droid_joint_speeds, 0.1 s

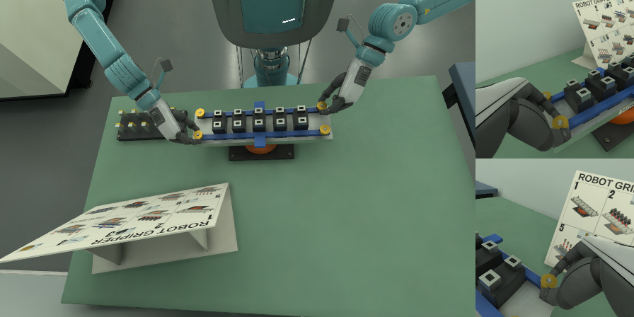R joints 94 64 -95 101 93 -34 32, 557 -224 113, -9 49 -87, 98 20 1, 11, tips 15 29 125, 15 65 126, 7 45 62. L joints 92 60 -95 126 48 -45 88, 484 123 113, -4 -49 -87, -100 8 0, 10, tips 17 -30 124, 16 -64 125, 6 -45 62. Torso joints 248. Base. Camera 850 -27 678, -36 -13 -92, -2 99 -13

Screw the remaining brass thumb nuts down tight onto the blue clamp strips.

[0.03, 0.15, -0.03, 0.57, -1.64, -0.06, 2.17, 1.00, 0.000, 0.000, 0.000, 0.000, 0.000, 0.000, 0.000, 0.000, 0.000, 0.03, 0.01, 0.01, 0.02, 0.03, -0.02, 0.00, 1.00, 0.000, 0.000, 0.000, 0.000, 0.000, 0.000, 0.000, 0.000, 0.000, -0.010, 0.000, 0.000, 0.00]
